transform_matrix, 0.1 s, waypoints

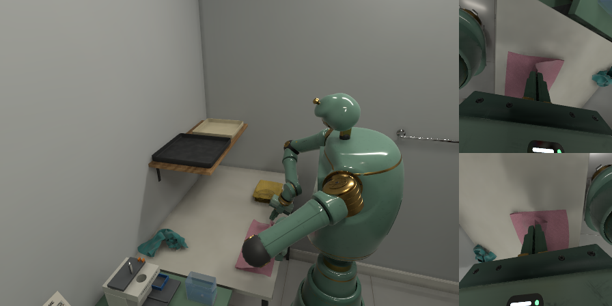R 322 -137 66, 44 0 -90, -90 -3 -44, 2. L 312 152 67, 43 0 -90, 90 3 43, 2. Base. Camera 144 1048 1010, 29 -85 -43, -95 -30 -3
right matrix: 0.029 -0.899 0.438 0.322 -0.999 -0.035 -0.004 -0.137 0.019 -0.437 -0.899 0.066; gripper: 0.002
left matrix: -0.026 0.901 0.434 0.312 1.000 0.030 -0.001 0.152 -0.014 0.433 -0.901 0.067; gripper: 0.002
base: 0.000 0.000 0.000

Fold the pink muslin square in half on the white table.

right matrix: 0.030 -0.908 0.418 0.312 -0.999 -0.034 -0.003 -0.137 0.017 -0.418 -0.908 0.056; gripper: 0.005
left matrix: -0.026 0.908 0.418 0.302 1.000 0.031 -0.004 0.153 -0.016 0.418 -0.908 0.055; gripper: 0.003
